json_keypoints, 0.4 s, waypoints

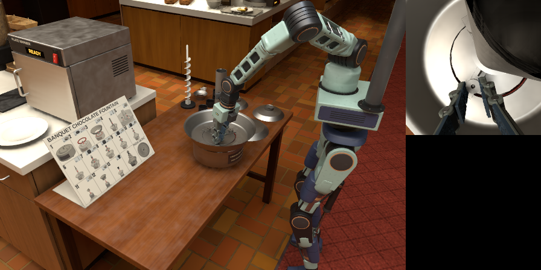R 465 165 140, 19 -12 -98, -53 -85 0, 23. Base. Camera 151 1313 923, 27 -80 -54, -95 -33 1
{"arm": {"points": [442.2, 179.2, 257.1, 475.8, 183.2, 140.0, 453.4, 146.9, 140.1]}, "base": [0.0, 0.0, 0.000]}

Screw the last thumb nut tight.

{"arm": {"points": [444.9, 182.6, 257.3, 476.6, 179.0, 140.3, 453.4, 151.6, 140.3]}, "base": [0.1, 0.1, 0.000]}
